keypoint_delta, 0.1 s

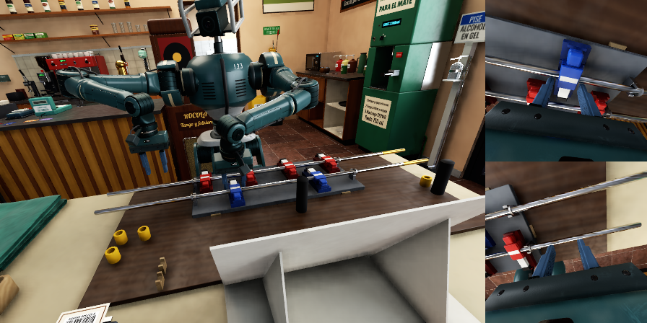R -303 312 645, 0 100 0, -99 0 -17, 43. L -54 369 618, -5 96 27, -99 0 -17, 46. Base. Camera 438, -3 43 90, 100 7 0

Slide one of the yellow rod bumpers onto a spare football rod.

L500490500500499500500499500 B500500500
